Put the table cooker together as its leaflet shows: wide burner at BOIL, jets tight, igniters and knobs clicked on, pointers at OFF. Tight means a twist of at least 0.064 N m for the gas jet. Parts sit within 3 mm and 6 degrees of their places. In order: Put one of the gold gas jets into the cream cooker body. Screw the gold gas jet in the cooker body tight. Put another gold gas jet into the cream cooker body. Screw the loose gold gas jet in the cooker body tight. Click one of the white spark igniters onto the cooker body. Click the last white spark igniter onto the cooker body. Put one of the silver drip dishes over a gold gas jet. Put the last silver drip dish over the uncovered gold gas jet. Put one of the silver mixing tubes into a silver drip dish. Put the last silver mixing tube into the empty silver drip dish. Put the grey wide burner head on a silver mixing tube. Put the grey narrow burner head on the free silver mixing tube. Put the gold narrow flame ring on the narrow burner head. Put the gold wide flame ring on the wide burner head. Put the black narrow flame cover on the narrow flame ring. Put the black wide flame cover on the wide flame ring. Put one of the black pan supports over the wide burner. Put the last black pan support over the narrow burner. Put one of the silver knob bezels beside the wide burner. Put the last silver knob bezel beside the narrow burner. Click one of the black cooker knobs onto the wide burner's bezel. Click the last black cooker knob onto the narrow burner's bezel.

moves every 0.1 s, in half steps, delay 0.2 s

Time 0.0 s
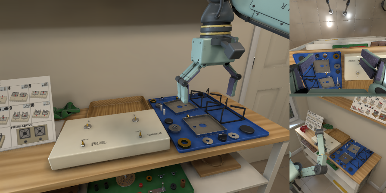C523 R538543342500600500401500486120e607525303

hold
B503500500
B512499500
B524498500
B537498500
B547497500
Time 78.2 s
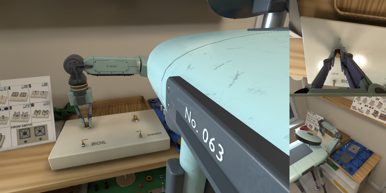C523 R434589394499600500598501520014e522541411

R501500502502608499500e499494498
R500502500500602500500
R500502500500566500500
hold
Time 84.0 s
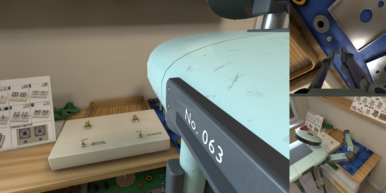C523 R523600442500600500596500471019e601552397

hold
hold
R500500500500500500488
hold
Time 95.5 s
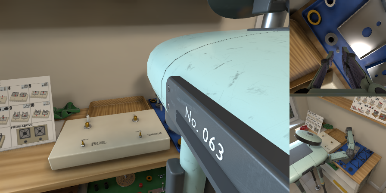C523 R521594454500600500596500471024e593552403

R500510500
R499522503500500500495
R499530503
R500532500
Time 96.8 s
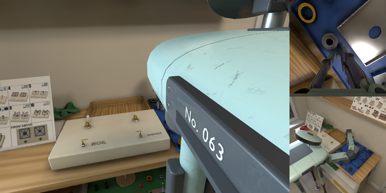C523 R521603454500600500596500470017e594557404

hold
hold
R500500500500500500497
R500500500500500500497
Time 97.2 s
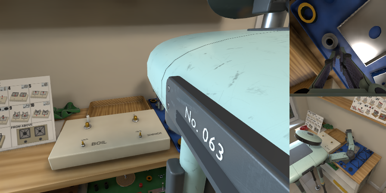C523 R521603454500600500596500470009e594557404

R500500500500500500497
R500500500500500500497
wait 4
R500486500
R500470500
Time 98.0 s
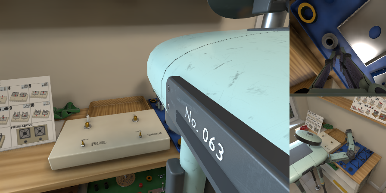C523 R521603454500600500596500470009e594557404

R500448500
R497430499
R492414496
R485410488
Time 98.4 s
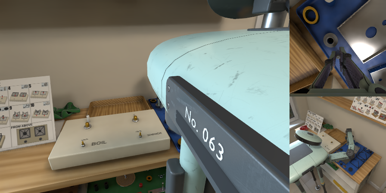C523 R521598454500600500596500470009e594554403

R461424471
R439446452
R429472435
R434488424e476488507
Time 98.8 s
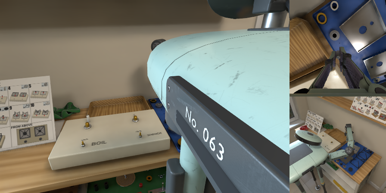C523 R517580451500600500596500470009e589544403

R435498416e477490506
R438500416
R437500415
R438500419
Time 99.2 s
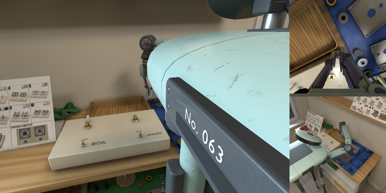C523 R503576436500600501596500470009e583540404

R444510432
R451520446
R462526463
R474522479
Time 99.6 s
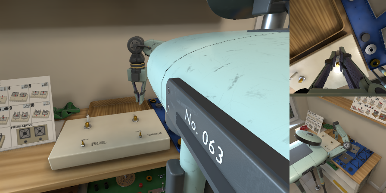C523 R490577420500600501596500471009e576536405

R489514491
hold
R500500500
hold
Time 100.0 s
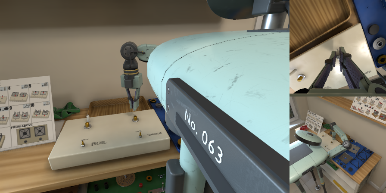C523 R484581414500600500596500470009e572536406

hold
R498506501
R495510503
R497514502
R498516501
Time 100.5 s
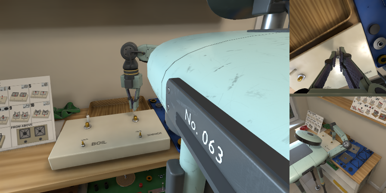C523 R484582414500600500596500470009e572536406

R500516500
R500512500
R500508500
R500508500
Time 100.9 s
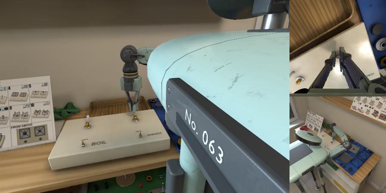C523 R483585414500600500596500471009e572537407

R500508500
hold
R499504503
hold
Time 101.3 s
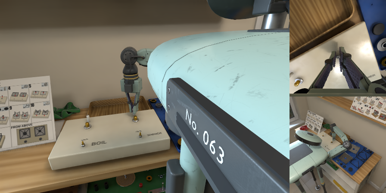C523 R483586414500600500596500470009e572538407

hold
R500504500
R500506500
R498508501
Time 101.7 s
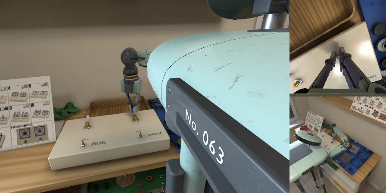C523 R483587414500600500596500471009e572538407

R498506501
R500506500
R500508500
R498510501e502512506
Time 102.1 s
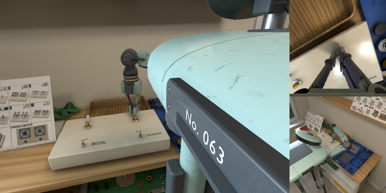C523 R483588414500600500596500470009e573538408

R498510501
hold
hold
R499508503
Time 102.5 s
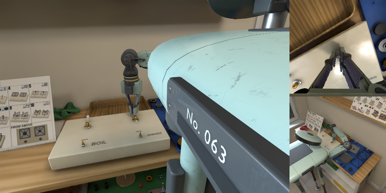C523 R483588414500600500596500470009e573539408

R499504503
R499500503
R498498501
hold
hold
hold
R498500501500500500513
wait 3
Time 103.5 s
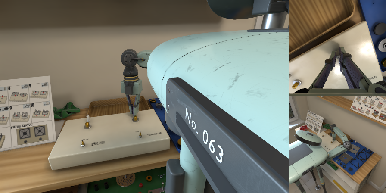C523 R483588414500600500596500470009e573539408

hold
hold
R500498500
R501486502
R501470502
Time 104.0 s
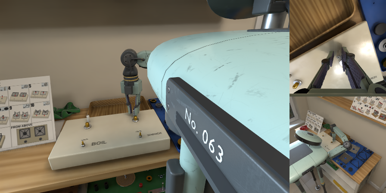C523 R483588414500600500596500470022e572539408

R500448500
R504434499500496500494
R518444502500484500500
R535468505500472500500
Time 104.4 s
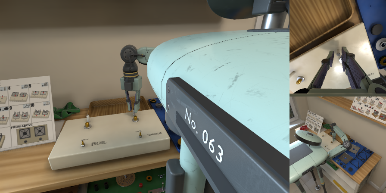C523 R483582415500600500596500470022e572537407

R546488507500464500500
R549500508500460500500
R550504510500460500500
R548504511499460498500
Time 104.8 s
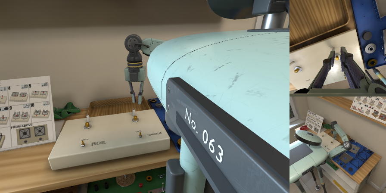C523 R490574415500600500599500488016e576537405

R549504508499460498500
R547506509500462500500e541508482
R547506509500462500500e541504479
R548504506502462499500e539502476
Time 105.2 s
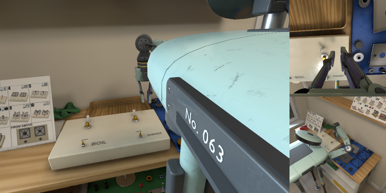C523 R500575417500600500598500517016e585543405

R546504507500460500500e540502473
R549504508499460498500e536506475
R549504508499462498500e537500472
R548506511500462500500e537500470
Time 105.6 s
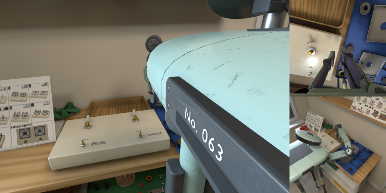C523 R510576419499600500589501545016e594544399

R548506511500460500500e536492464
R549506508500460500500e535502469
R548504506502462499500e532508473
R549504508502462499500e532502469
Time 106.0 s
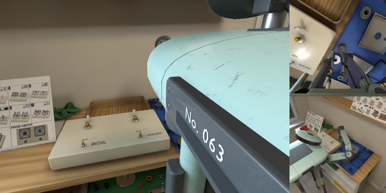C523 R520577421499600500573501568016e602544393

R549506508499460498500e530498465
R549506508499460498500e529492461
R547506509500462500500e527504469
R547504509500460500500e526504468
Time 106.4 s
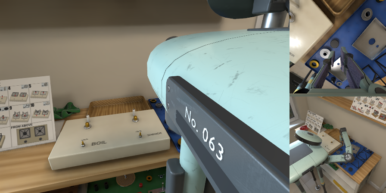C523 R531578423500600500551500586016e609545386

R549506508500460500500e525502466
R552508508500460500500e526510468
R559516508500460500500e529510464
R564528509500462500500e530514458
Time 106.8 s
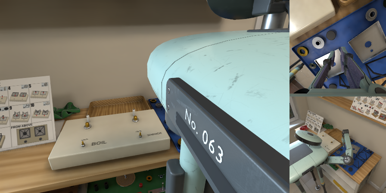C523 R541579424500600500524500597016e614545379

R570534510502462499500e531508450
R569538509502462499500e528512452
R552550506500470500500e521504457
R534562504500482500500e516508470
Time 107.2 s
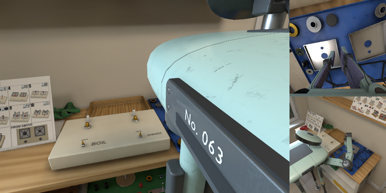C523 R554584426500600500496500600016e621548370

R516556502499492498500e510510486
R506540501
R500520500
hold
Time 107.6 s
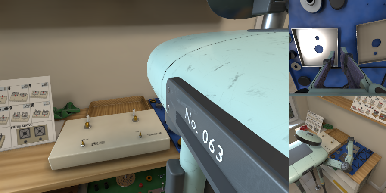C523 R562596427500600500480500598016e625550364

hold
hold
R501510502500500500494
R501518502
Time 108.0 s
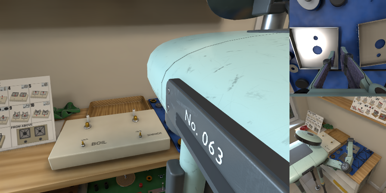C523 R562598427500600499480501598016e625551364

R500524500
R500524500
R501524502
R501520502
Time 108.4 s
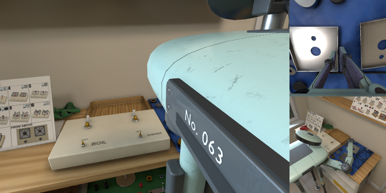C523 R562602427500600499480501598010e625553364

R500512500
hold
hold
R500500500502500499490
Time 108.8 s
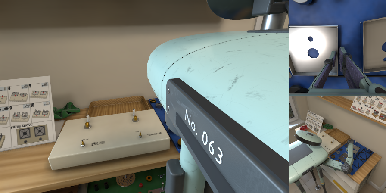C523 R563606428500600499480501598010e626555364

hold
hold
hold
hold
hold
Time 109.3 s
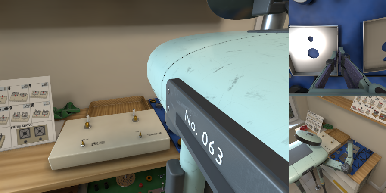C523 R563606428501600500480500598003e626555364

hold
hold
hold
hold
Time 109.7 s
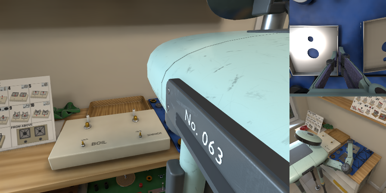C523 R563606428501600500480500598003e626555364

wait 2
R500490500
R500480500
R502470499
R502464499498500501500
R500460500
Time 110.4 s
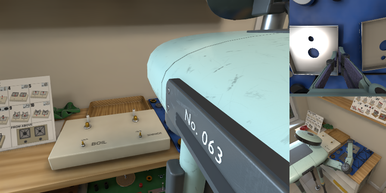C523 R563603428500600501480499598003e626554364

R498462501
R500468500
R500474500
R500484500
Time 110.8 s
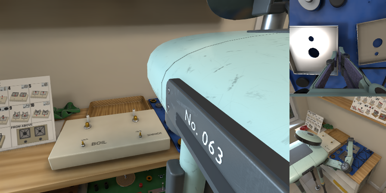C523 R563596428500600500480500598003e625551363

hold
hold
hold
R500486500
R500472500497500499500
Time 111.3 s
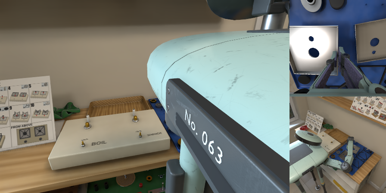C523 R563593428500600501480499598003e624549363

R499450498
R499434498
R499420498
R493418500499504498500
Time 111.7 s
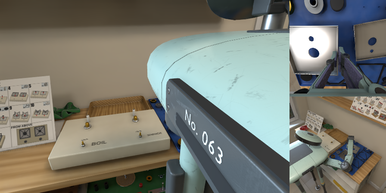C523 R563587428500600500480500598003e623547364

R468440495500514500500
R442470489500524500500
R431492487499530498500e475480531
R429496485497532499500e476488536
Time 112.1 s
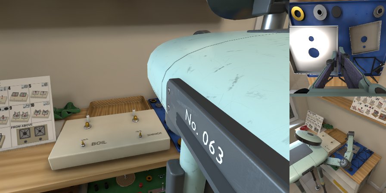C523 R560572427500600500485500599003e619539365

R429498488498532501500e473482531
R428498486498530501500e471484532
R428498486498530501500e470494542
R429498488498530501500e468502549
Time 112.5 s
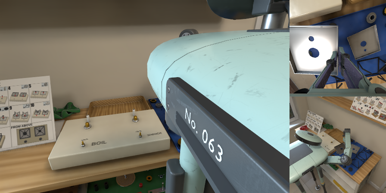C523 R545571424500600500508500600003e613534371

R429498488498530501500e463500549
R431496487498530501500e462500548
R428496486498530501500e458500548
R429496488500530500500e456502549
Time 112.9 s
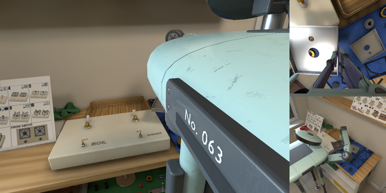C523 R530571422500600500530500595003e606533380

R429496488500530500500e452500547
R428496486498532501500e449502547
R429500481497530502500e449504542
R428500476497530502500e446506542
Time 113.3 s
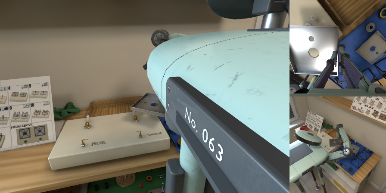C523 R514571419501600501551499586003e597533390

R426500473498530501500e444504538
R423498472499532503500e439506539
R422500471499532503500e438506537
R425500471498530504500e437510536
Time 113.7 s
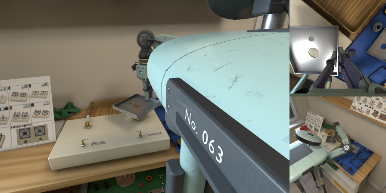C523 R499571414500600499569500572003e585533399

R425502471497530502500e435508532
R425500471497530502500e431510530
R424500470498530504500e429510524
R425500471498530504500e432502515
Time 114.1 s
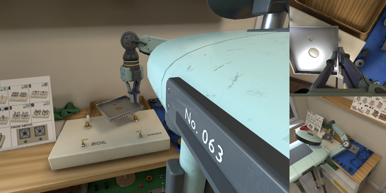C523 R483571408499600499584501554003e570534406

R425500471499530503500e428506515
R425500471499530503500e429506512
R429508473498526504500e438502506
R439514478498520504500e447510507
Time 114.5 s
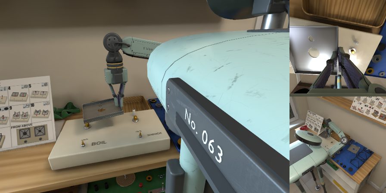C523 R467572402498600499594502533003e554535410

R457516486501512504500e457528515
R474520494e473530514
R487518499
R496514501
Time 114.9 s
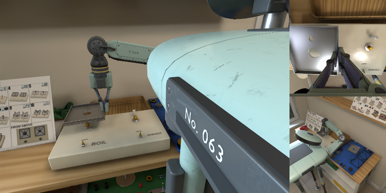C523 R454574397497600499598503518003e542537412

R500514500
R502516499
R501516497
R499514498
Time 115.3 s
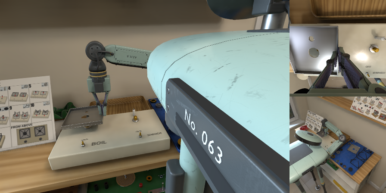C523 R452578397497600499598504518003e540540413

R500508500
hold
hold
hold
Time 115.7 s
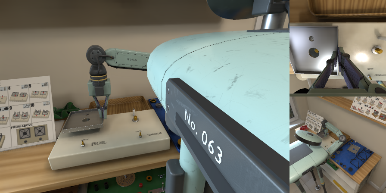C523 R452582397497600499598504518003e541541414

R500502500499500503500
R503508501499498506500
R503510501
R500510500499500503500
